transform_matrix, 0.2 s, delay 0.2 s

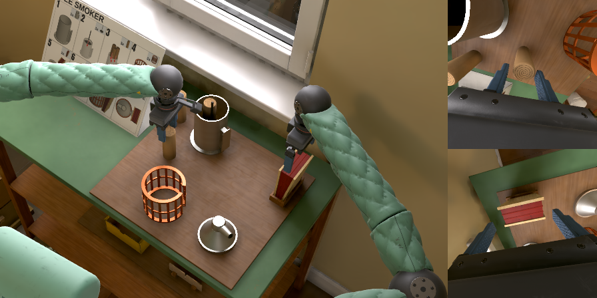R 776 -344 983, 0 0 -100, -96 27 0, 109. L 772 36 906, 0 0 -100, -99 14 0, 50. Camera -221 -411 2320, 57 16 -81, 33 -94 5
right matrix: -0.272 -0.962 -0.003 0.776 -0.962 0.272 0.003 -0.344 -0.003 0.003 -1.000 0.983; gripper: 0.109
left matrix: -0.145 -0.989 0.001 0.772 -0.989 0.145 0.004 0.036 -0.004 -0.001 -1.000 0.906; gripper: 0.050

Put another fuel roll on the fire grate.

right matrix: -0.272 -0.962 -0.003 0.776 -0.962 0.272 0.003 -0.344 -0.003 0.003 -1.000 0.984
left matrix: -0.145 -0.989 0.004 0.771 -0.989 0.145 -0.004 0.036 0.003 -0.004 -1.000 0.904; gripper: 0.045
